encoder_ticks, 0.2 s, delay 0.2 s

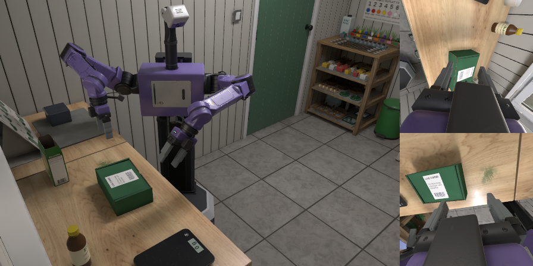R joints 155 45 37 104 -25 -90 120, 495 -247 214, 12 7 -99, -84 -53 -14, 94. L joints 113 23 70 66 -35 -61 83, 676 29 200, 34 -55 -76, 41 -65 64, 60. Torso joints 706. Base. Camera 1636 138 904, -85 0 -52, 0 100 1
3807,2560,2470,3227,1768,1019,3416,94,3334,2310,2847,2802,1647,1359,2988,60,706,0,0,2048

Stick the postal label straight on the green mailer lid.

done
